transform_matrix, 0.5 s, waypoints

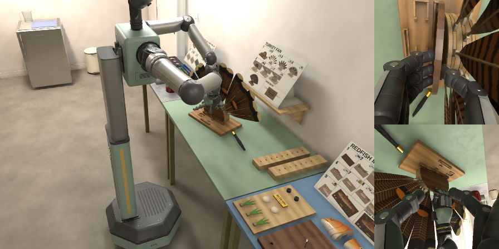R 409 -222 273, 28 52 -81, -89 46 -2, 36, tips 0 -28 145, 23 99 132, 0 26 147, -23 102 129. L 536 17 160, 13 4 -99, 95 30 13, 3, tips 0 11 144, 23 -10 146, 0 -10 146, -23 -10 146. Base. Camera -281 -1557 1120, 31 78 -54, 93 -36 1
right matrix: -0.363 -0.889 0.279 0.409 -0.724 0.457 0.516 -0.222 -0.586 -0.015 -0.810 0.273; gripper: 0.036; thumb: 0.000 -0.028 0.145; index: 0.023 0.099 0.132; middle: 0.000 0.026 0.147; ring: -0.023 0.102 0.129
left matrix: -0.298 0.946 0.128 0.536 0.955 0.295 0.038 0.017 -0.002 0.134 -0.991 0.160; gripper: 0.003; thumb: 0.000 0.011 0.144; index: 0.023 -0.010 0.146; middle: 0.000 -0.010 0.146; ring: -0.023 -0.010 0.146
base: 0.000 0.000 0.000

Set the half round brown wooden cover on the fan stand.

right matrix: -0.362 -0.889 0.280 0.409 -0.725 0.458 0.515 -0.222 -0.586 -0.016 -0.810 0.273; thumb: 0.000 -0.027 0.145; index: 0.023 0.102 0.129; ring: -0.023 0.102 0.130
left matrix: -0.298 0.948 0.112 0.537 0.955 0.296 0.034 0.013 -0.001 0.118 -0.993 0.153; gripper: 0.000; thumb: 0.000 -0.007 0.136; index: 0.023 0.001 0.141; middle: 0.000 0.001 0.141; ring: -0.023 0.002 0.141
